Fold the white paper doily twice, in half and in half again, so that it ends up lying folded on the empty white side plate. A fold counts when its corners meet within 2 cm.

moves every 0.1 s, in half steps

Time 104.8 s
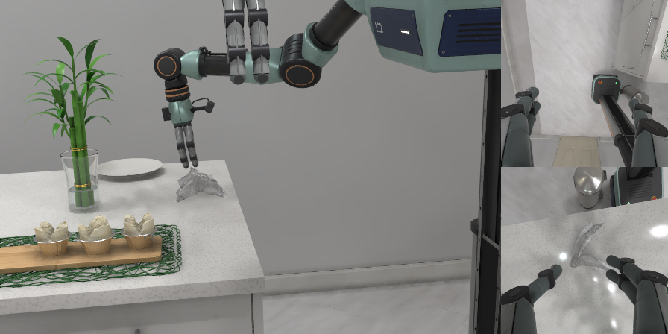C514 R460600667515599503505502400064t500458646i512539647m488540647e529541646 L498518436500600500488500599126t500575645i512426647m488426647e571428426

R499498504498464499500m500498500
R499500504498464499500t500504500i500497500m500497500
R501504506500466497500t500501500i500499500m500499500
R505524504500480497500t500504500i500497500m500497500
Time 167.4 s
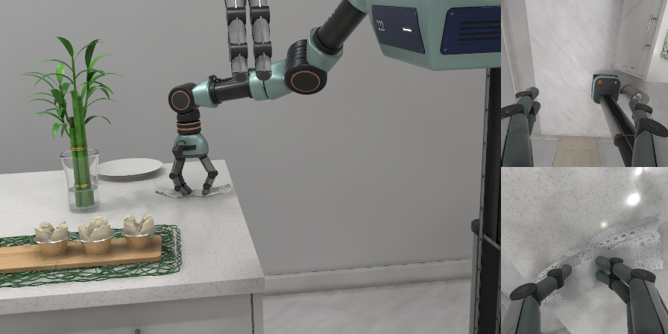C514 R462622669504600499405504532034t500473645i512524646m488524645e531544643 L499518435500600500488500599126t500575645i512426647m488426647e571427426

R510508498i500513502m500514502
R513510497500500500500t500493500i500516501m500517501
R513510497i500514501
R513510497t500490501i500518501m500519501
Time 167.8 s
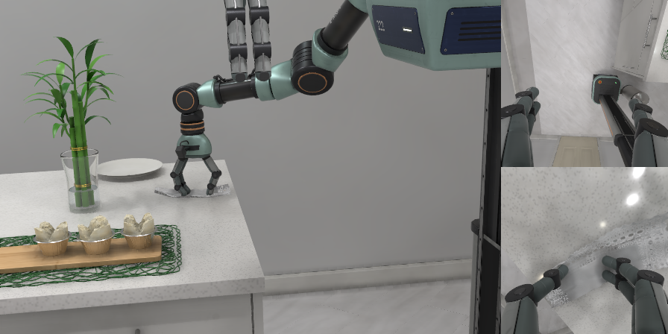C514 R463622668503600500405503532049t500468645i512534646m488534646e535545644 L499518435500600500488500599126t500575645i512426647m488426647e571427426

R510510498498500499500
R511510499t500489500i500517500m500518500
R511510499t500490500i500515500
Rt500489500
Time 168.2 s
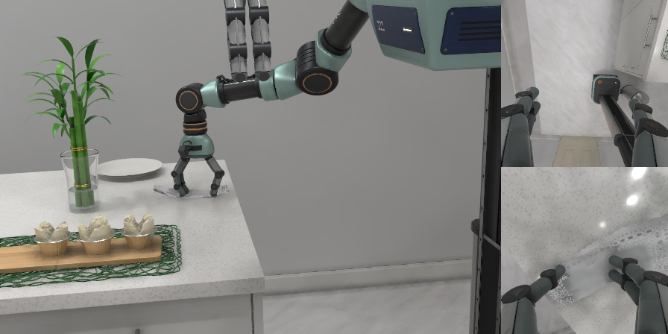C514 R465622668502600500405502532063t500463645i512543646m488544646e537545645 L498518435500600500488500599126t500575645i512426647m488426647e571427426

Rt500489500i500511501m500511501
Rt500488500i500509501m500509501
Rt500487500
R506510499t500483500i500512501m500511501
R508510499t500482500
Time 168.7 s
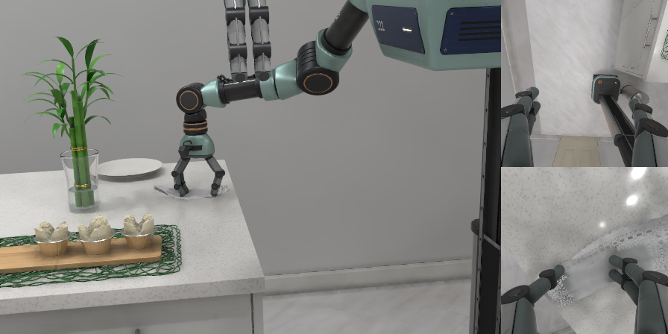C514 R465622668502600500405501532064t500462645i512543647m488544647e538545646 L498518435500600500488500599126t500575645i512426647m488426647e571427426

R511510499498500499500t500480499i500513500m500512500
R514510499t500477499i500515500m500514500
R515510497t500476499i500514499
R513510497t500481498i500514499m500514499
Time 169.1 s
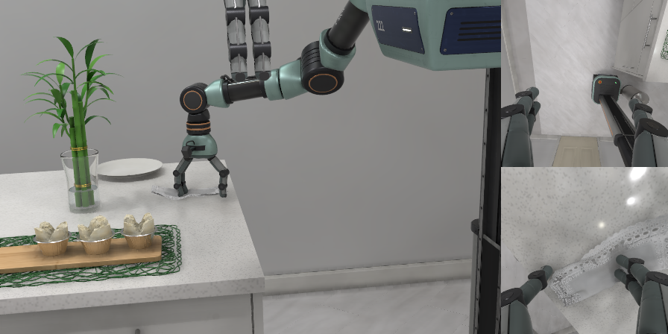C514 R466622667501600500405500532096t500441644i512556647m488554647e540545647 L499518435500600500488500599126t500575645i512426647m488426647e571427426

R510510498t500500501i500507499m500506499
R506510499498500499500t500518502i500492501m500492501
R504508501t500512502i500496501m500495501
R506508499498500496500t500506500i500494501m500493501
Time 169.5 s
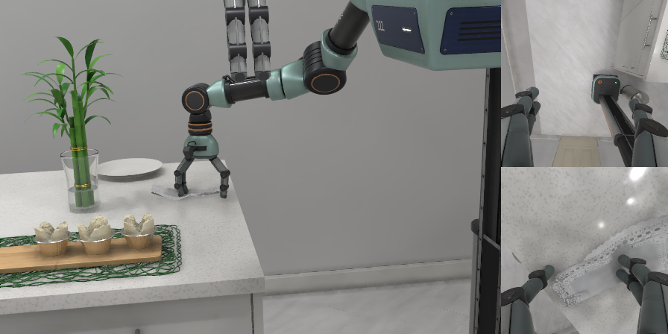C514 R467622667500600500405500532091t500447646i512556647m488555646e542545647 L498518435500600500488500599126t500575645i512426647m488426647e571427426

Rt500501500i500495500m500495500
Rt500499500
Rt500501500i500494500
Rt500502500
R508508499t500511500i500489501m500489501
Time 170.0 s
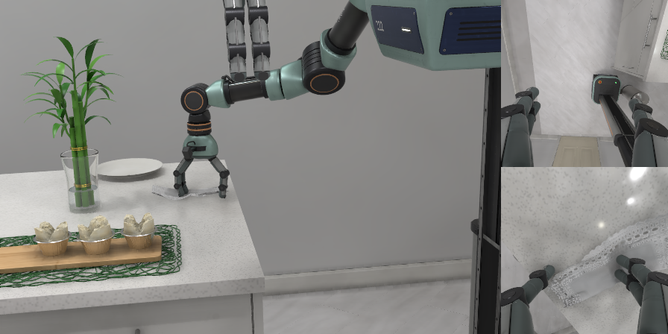C514 R467622667500600500405500532088t500447645i512554646m488553646e541545647 L498518435500600500488500599126t500575645i512426647m488426647e571427426

Rt500524499i500480500m500479500
Rt500531496i500473499m500472498
R506506499t500521497i500480499m500480499
R506496499t500514497i500483498m500482498
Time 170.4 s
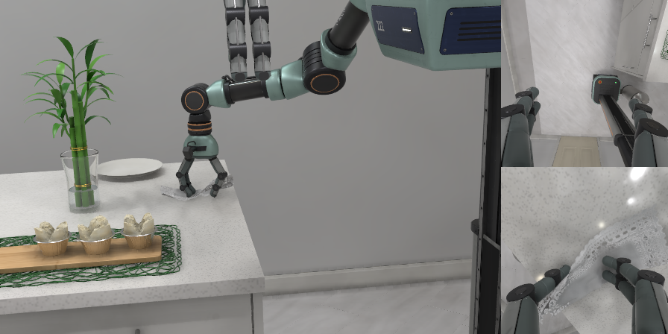C514 R467622667500600500405500532038t500475643i512531645m488531645e541545647 L498518435500600500488500599126t500575645i512426647m488426647e571427426

R506480499i500491499
R504466501t500496501i500501500m500500501
R502458504500496500500t500493503i500504502
R489462517500486503500t500490503i500507502m500508502
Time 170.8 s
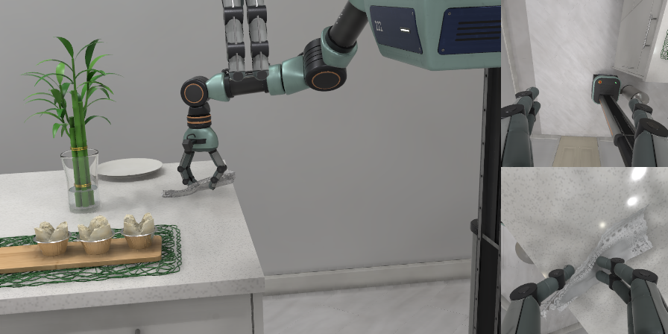C514 R467616668501600500405501531033t500475643i512526645m488525646e543543650 L498517436500600500488500599126t500575645i512426647m488426647e571427426

R481470526500478503500
R488484518
hold
hold
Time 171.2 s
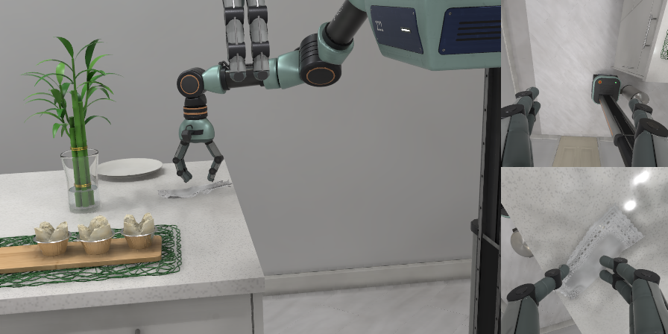C514 R464613671500600500402500522043t500469645i512530646m488530646e540541651 L498517436500600500488500599126t500575645i512426647m488426647e571427426

hold
hold
hold
hold
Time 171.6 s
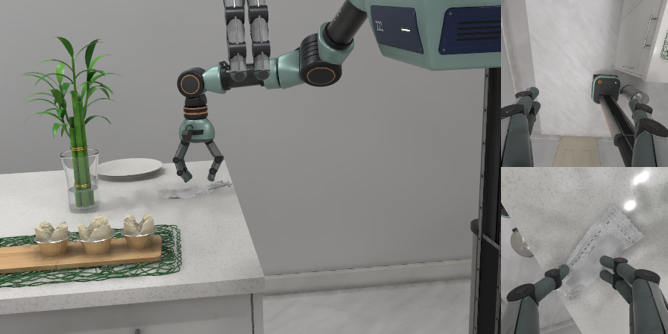C514 R465613671500600500402500522043t500469645i512530646m488530647e540541651 L498517436500600500488500599126t500575645i512426647m488426647e571427426

hold
R505500507502484501500t500501500i500498500m500498500
R511502514500470503500t500505499i500496499m500496499
R516502518499466502500t500503500i500497500m500497500
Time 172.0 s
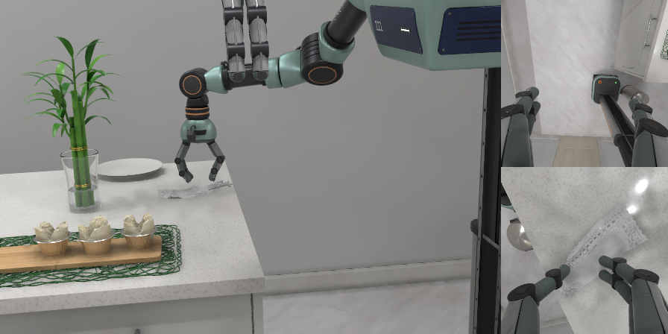C514 R466613673499600500400499508039t500472645i512528646m488528646e541541652 L498518436500600500488500599126t500575645i512426647m488426647e571427426

R516502521500466500500t500506499i500495499m500495499
R516500518502466501500t500515496i500488498m500488498
R515502517502468501500t500502500i500498500m500498500
R508514509501480498500t500510497i500491498m500491498
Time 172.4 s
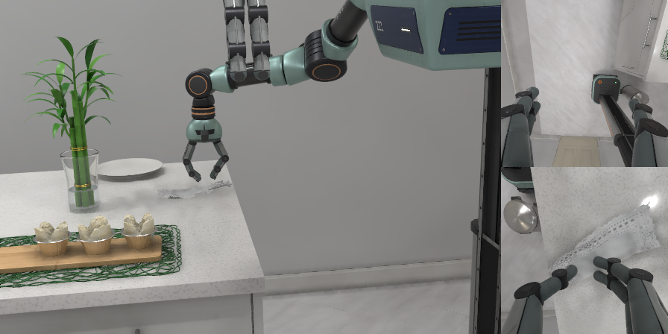C514 R468614678499600500401499484024t500480643i512521645m488521645e543539654 L498517436500600500488500599126t500575645i512426647m488426647e571427426

R502524501500494497500t500493503i500504502m500504502
R500526497501500496500m500504501
R500524500502500494500
R503522500502500494500
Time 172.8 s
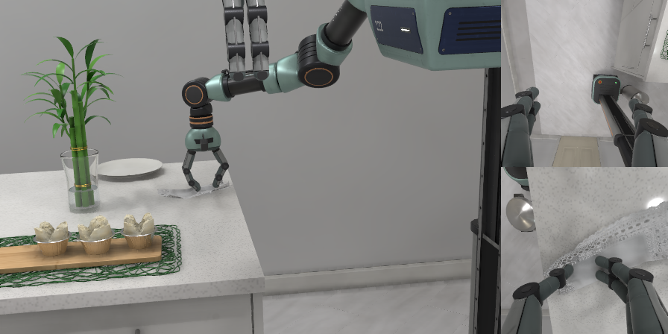C514 R468620678503600501402503483031t500475646i512524647m488524646e539542650 L498518436500600500488500599126t500575645i512426647m488426647e571427426

R503516500501500496500t500499500i500501500
R503510500
R504508498t500496500i500505500m500504501
R508508499t500495500i500506500m500506501
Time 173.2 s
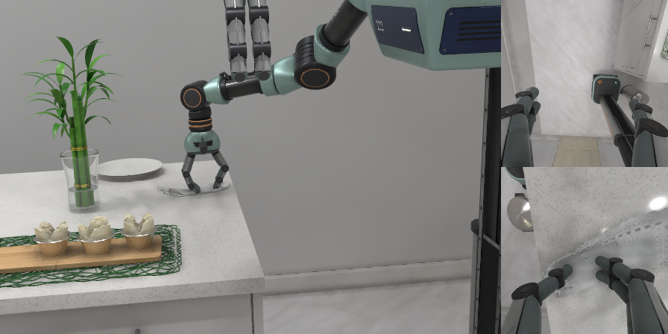C514 R468622677504600501402504483034t500473646i512524646m488524646e537542648 L499518435500600500488500599126t500575645i512426647m488426647e571427426

R510508500499500502500i500507500m500507501
R513506500t500492500i500510501m500510501
R513506500i500510501m500510502
R513506500500502500500t500489499i500513500m500513501
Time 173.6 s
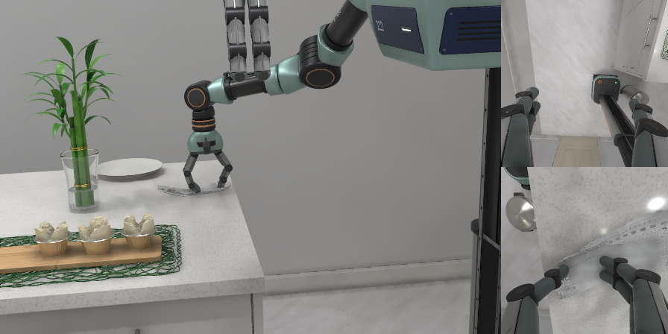C514 R470622678503600501402503483046t500467645i512531646m488530646e539542650 L498518436500600500488500599126t500575645i512426647m488426647e571427426

R513506500t500491500i500511501
R512506502t500490499i500515500m500515500
R510506500498500499500t500493500i500513500m500515500
R510506500t500489500i500515500m500517500
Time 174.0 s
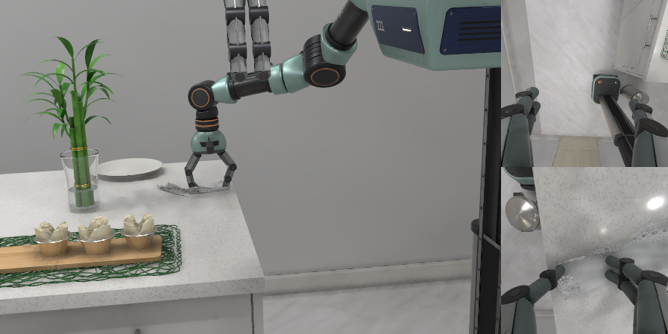C514 R472622678502600501401502483061t500461645i512540646m488540646e542542651 L498518435500600500488500599126t500575645i512426647m488426647e571427426

R510506500t500488501i500514500
R509506502t500491500i500511500m500512500
Rt500490501
Rt500489501i500508501m500510501
Rt500488501i500507501m500509501
Rt500485500i500509501m500512501
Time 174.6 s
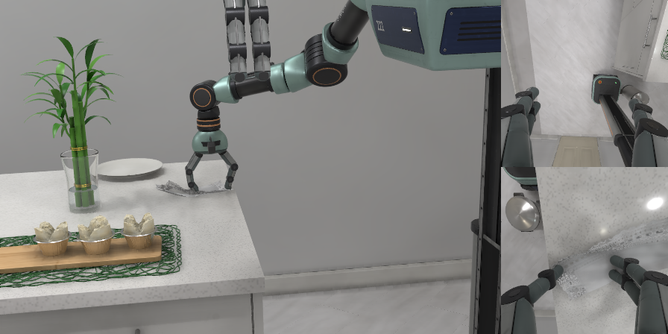C514 R472622678502600501401502483067t500460645i512545646m488544646e543542652 L498518435500600500488500599126t500575645i512426647m488426647e571427426

R507506501500500500500t500484500
R510508500499500502500t500481499i500511500m500514500
R512508502t500480499i500511500m500514500
R512508502500500500500t500499500m500508499
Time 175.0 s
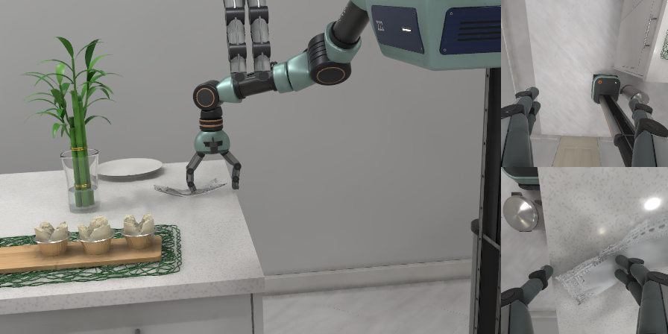C514 R473622678500600500402500483094t500442645i512554646m488555647e545541653 L498518436500600500488500599126t500575645i512426647m488426647e571427426

R510506500500500500500t500507501i500502500m500503500
Rt500510501i500501500m500502500
R503500500501500486500t500518500i500489501m500490501
R500492500504500473500i500487501m500488501
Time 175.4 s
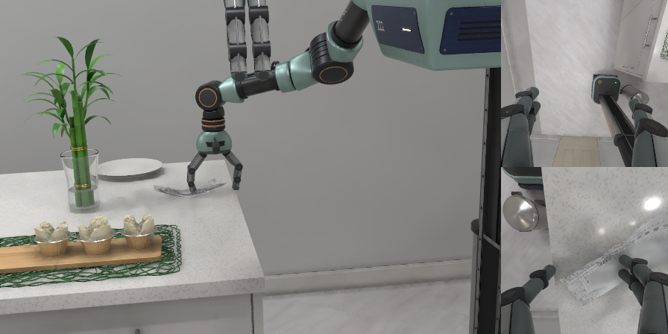C514 R474622679501600501402501482088t500452646i512557646m488558646e545541653 L499517436500600500488500599126t500575645i512426647m488426647e571427426

R498488499506502467500t500513499i500486501m500487501
R500490497506502467500m500490501
R501494498503500477500t500487501i500499500m500499500
R504498498t500499500i500490499m500490499
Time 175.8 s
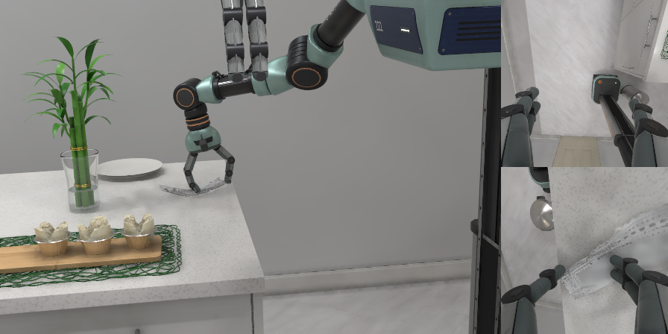C514 R473619678520598503404521483067t500461645i512545647m488546647e532542646 L498518436500600500488500599126t500575645i512426647m488426647e571427426

R508500499t500516497i500478497m500478497
Rt500494500i500505500m500504500
Rt500488500
Rm500515501
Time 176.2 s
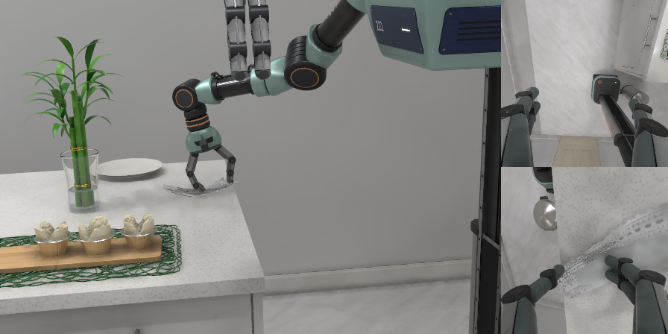C514 R474619679522597504404522483067t500457646i512541647m488541647e531542645 L499517436500600500488500599126t500575645i512426647m488426647e571428426

Ri500509500m500509500
Ri500506500m500506500
Ri500505500
Rm500504500
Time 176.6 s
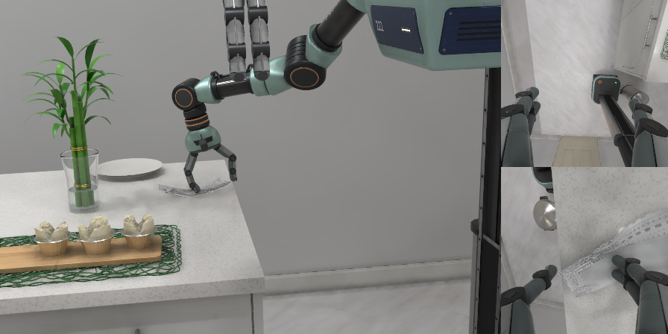C514 R474619678522598504404522483080t500451645i512548647m488549647e531542645 L498518436500600500488500599126t500575645i512426647m488426647e571427426

Ri500504499
R503500500t500506500i500497500m500496500
R503490500t500505500i500496500
R501480498500502500500t500509500i500490500m500490500
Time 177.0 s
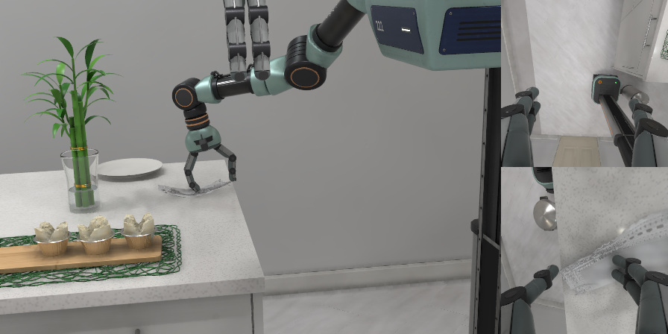C514 R474618678522598504404522483075t500454645i512547647m488547647e532542646 L498517436500600500488500599126t500575645i512426647m488426647e571427426

R493480497500512503500t500509500i500488500m500488500
R486486491499524507500i500488500m500488500
R480490489500528510500t500511500i500488500m500488500
R482492491500526510500t500505500i500497500m500497500
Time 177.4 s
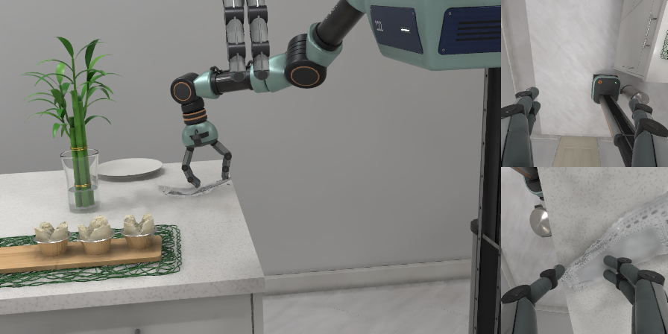C514 R470616677518598501402518497053t500464645i512534647m488534647e532541647 L498517436500600500488500599126t500575645i512426647m488426647e571427426

R481498495t500516497i500489498m500489498
R484504500500504503500t500505500i500493500m500493500
R491512498499502507500t500510500i500488500m500489500
R500518497500500513500t500505500i500496500m500496500
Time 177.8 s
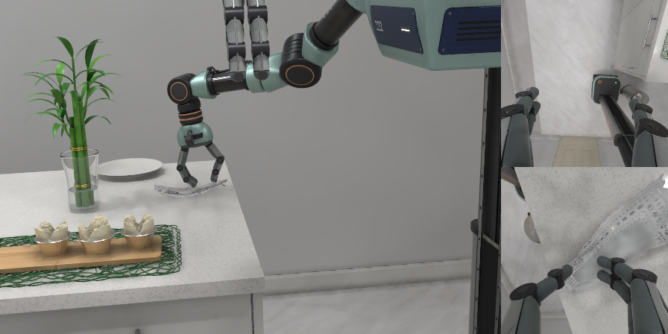C514 R467617676514599499401514504033t500475645i512525646m488525646e530541646 L498518436500600500488500599126t500575645i512426647m488426647e571427426

R504520501500500516500t500517495i500488497m500488497
R507518501501500514500t500501500i500499500m500499500
R506516499t500509497i500491498m500491498
R501514498t500509497i500490498m500491498
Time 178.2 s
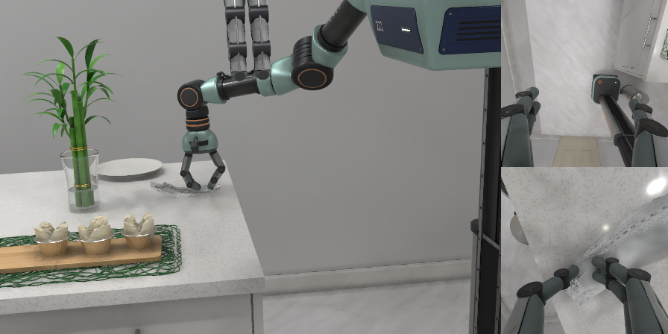C514 R467621677505600500400505504017t500484643i512518645m488518645e535543647 L499517436500600500488500599126t500575645i512426647m488426647e571428426

R504508498499500502500t500506498i500494498m500494498
R508502499500500503500t500492503i500506502m500506502
R513500500500500503500t500482505i500515503m500515503
R513500500t500486504i500512503m500512503
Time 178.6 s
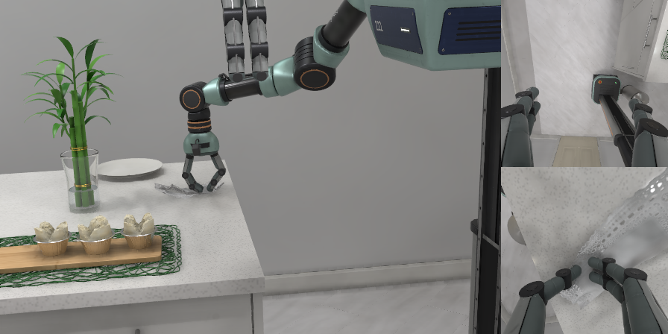C514 R468622676503600500400503504014t500484643i512515645m488516644e537543648 L498518436500600500488500599126t500575645i512426647m488426647e571427426

R513502500499500502500t500482503i500519503m500518503
R511504499500500503500t500489501i500514502m500513502
R508506499499500504500t500488500i500520501m500519501
R508506499499500504500t500497500i500515501m500514501
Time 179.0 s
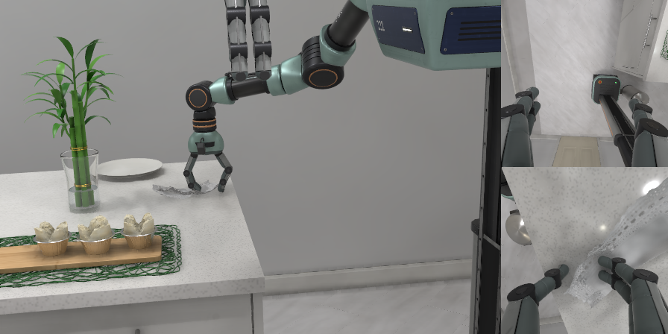C514 R470622676501600500400501504045t500467646i512529646m488530646e541542650 L499517436500600500488500599126t500575645i512426647m488426647e571427426

R508508499500500503500t500496500i500516501m500516501
R508508499500500503500t500497500i500511500
Rt500496500i500507500
Rt500495501i500501500m500502500
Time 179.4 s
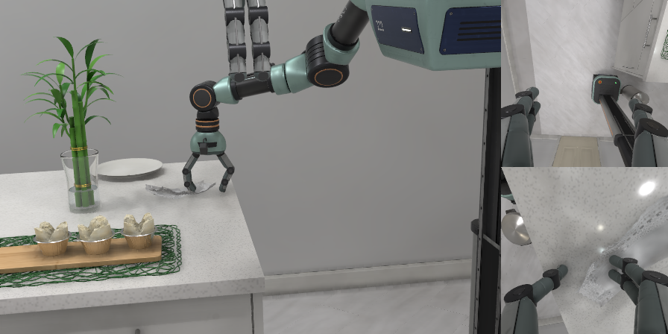C514 R470622676498600501400498503060t500467645i512544647m488544647e544542652 L498518435500600500488500599126t500575645i512426647m488426647e571427426

Rt500494501i500493500m500499500
Ri500491500m500497500
Rt500494501i500492500m500495500
Rt500494501i500494500m500494500
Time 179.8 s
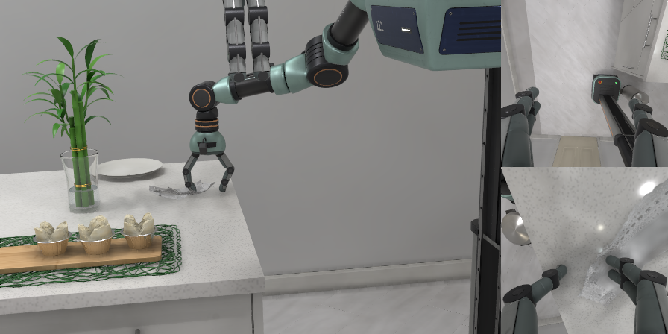C514 R470622676498600501400498504057t500466645i512538647m488542647e544542652 L498518435500600500488500599126t500575645i512426647m488426647e571427426

Rt500493501i500495500m500494500
Rm500494500
Ri500497500m500495500
Rt500493502m500496500
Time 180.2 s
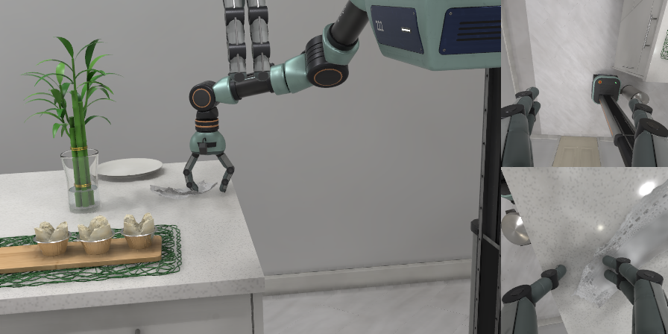C514 R470622676498600501400498503053t500464645i512534647m488536647e544542652 L498518435500600500488500599126t500575645i512426647m488426647e571427426

R507504501i500499500m500496500
hold
R507502501i500502500
R507500501m500499500
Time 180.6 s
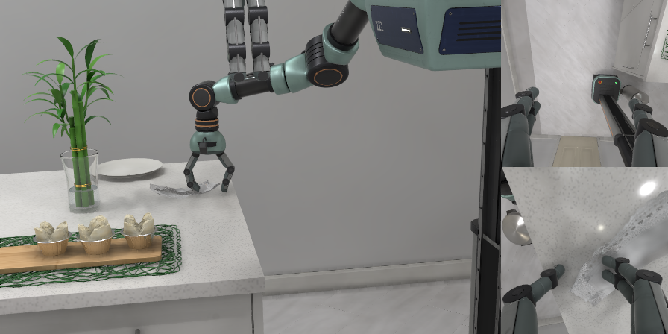C514 R470621676499600501400499504054t500462646i512533647m488533647e544542652 L498518436500600500488500599126t500575645i512426647m488426647e571427426

Rt500497500m500501500
R504498501t500499500m500502500
R503494500
R503490500t500502499
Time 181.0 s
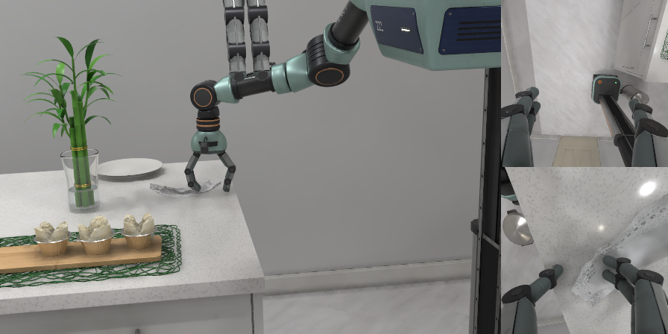C514 R471621676499600501400499504057t500460646i512535647m488534647e545542652 L498517436500600500488500599126t500575645i512426647m488426647e571427426

R503486500t500504499
R501482498
R501474498
R503466500
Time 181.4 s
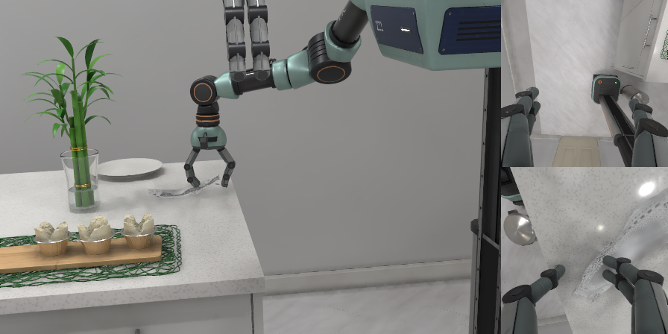C514 R471618676499600501400499504054t500463645i512535647m488534647e546540654 L498517436500600500488500599126t500575645i512426647m488426647e571427426

R503456500t500501500
R503458500
R504476498
hold
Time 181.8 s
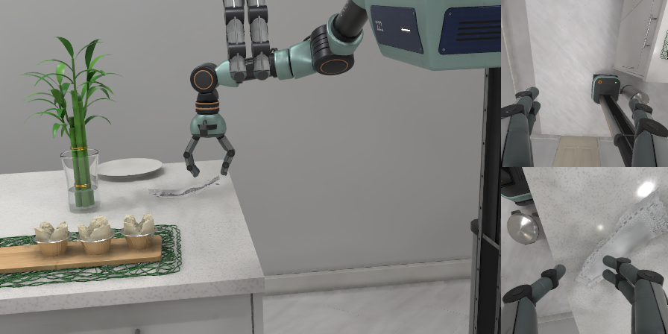C514 R471611676498600501400498504053t500464646i512535647m488534647e548536658 L498517436500600500488500599126t500575645i512426647m488426647e571427426

R501498498
hold
R500498503500492500500t500495500i500505500m500505500
R498498506500478497500
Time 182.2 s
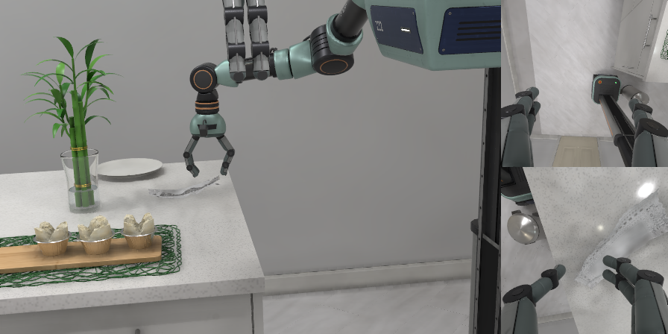C514 R471611676499600501400499501055t500463646i512535647m488535647e547536658 L498517436500600500488500599126t500575645i512426647m488426647e571427426

R495498509501466496500t500493500i500507500m500507500
R494498508503464497500t500493500i500507500m500507500
R494498511503462497500t500494500i500507500m500507500
R494498511503462497500t500492500i500508500m500509500
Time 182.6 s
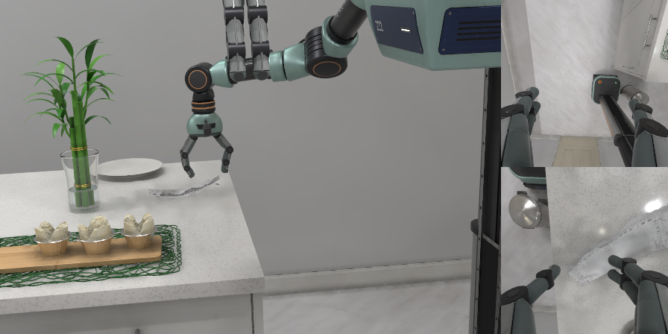C514 R469611678501600501402501479069t500456646i512542647m488542647e543537655 L498517436500600500488500599126t500575645i512426647m488426647e571427426

R495498509503462497500
R495498509501462496500t500491500i500509500m500509500
R495498509502462494500t500495500i500506500m500506500
R494498508504462495500t500491500i500510500m500509500
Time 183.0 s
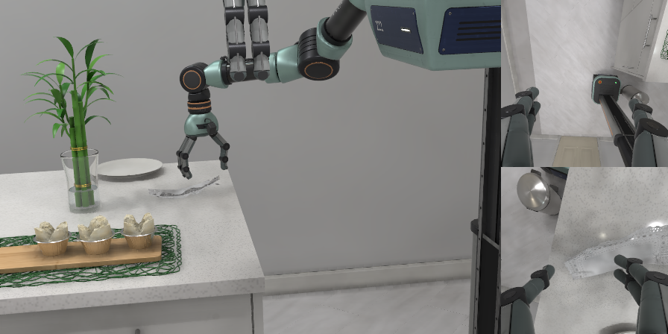C514 R468611681505600503414505449089t500446646i512552647m488553647e539538653 L498517436500600500488500599126t500575645i512426647m488426647e571427426

R495506506503468497500
R499522504
R502534501
R501530498
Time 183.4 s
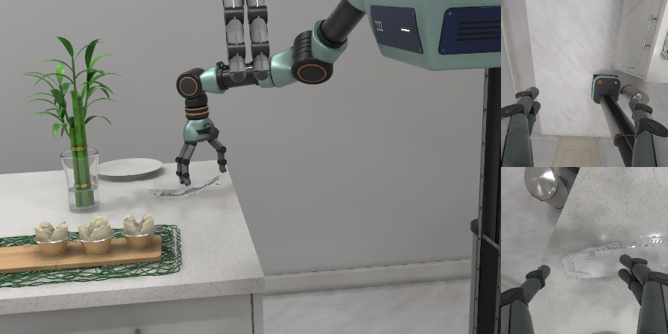C514 R467615682506600504422507437101t500440646i512559647m488559647e535540650 L498517436500600500488500599126t500575645i512426647m488426647e571427426

R503526500
R501520498
R501514498
R503510500
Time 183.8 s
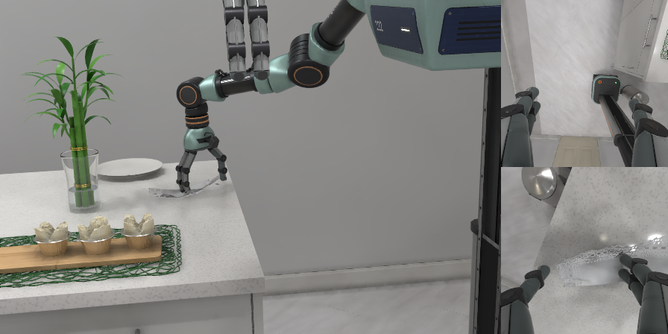C514 R467620682506600504422507438102t500440646i512559647m488559647e533541648 L498517436500600500488500599126t500575645i512426647m488426647e571427426

R503508500
hold
hold
Rm500501500
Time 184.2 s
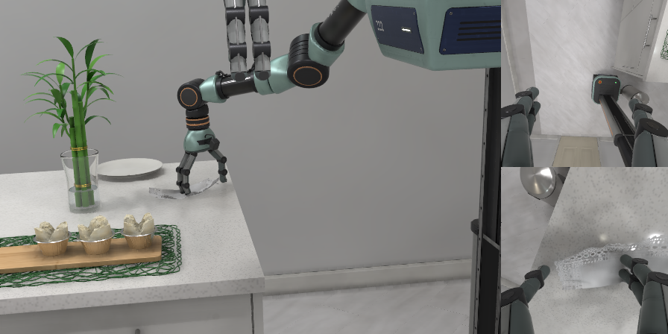C514 R467621682505600504422507438102t500440646i512560647m488559647e533541647 L498517436500600500488500599126t500575645i512426647m488426647e571427426

hold
R507502498
R515504497500502500500
R526504493500504500500
